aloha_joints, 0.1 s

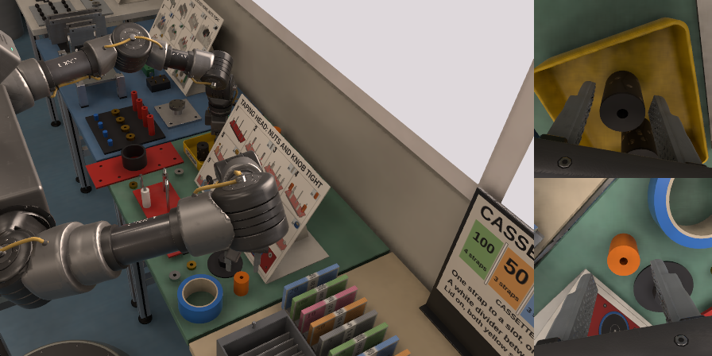R joints 114 27 -126 112 -60 11 111, 493 -223 94, 0 0 -100, -87 50 0, 52. L joints 97 14 -126 50 -66 27 -80, 674 269 42, 0 0 -100, -50 -87 0, 52. Torso joints 697. Camera 105 -903 1064, 40 63 -66, 87 -49 6
[1.689, 0.236, -2.205, 0.867, -1.158, 0.471, -1.400, 0.47, 1.990, 0.474, -2.196, 1.960, -1.046, 0.189, 1.941, 0.47, 0.697]

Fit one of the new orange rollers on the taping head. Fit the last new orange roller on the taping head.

[1.749, 0.253, -2.180, 0.893, -1.208, 0.483, -1.362, 0.47, 1.990, 0.475, -2.196, 1.962, -1.046, 0.188, 1.942, 0.47, 0.697]
